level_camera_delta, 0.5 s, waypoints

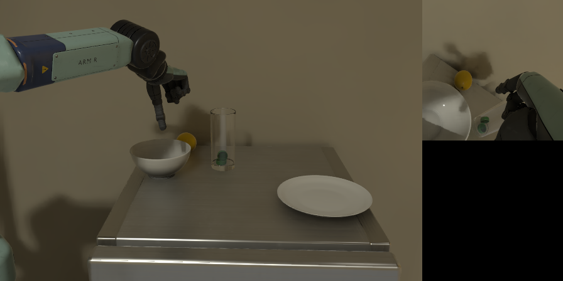R -97 274 987, 19 96 21, 20 -25 95, 72, tips 15 -12 123, 15 106 124, 6 44 74, -10 40 66, -21 39 60. Camera 449, 0 33 94, 100 1 0

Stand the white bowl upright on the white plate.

R440559450517507512499t500500500i500499500m500499500l500500500
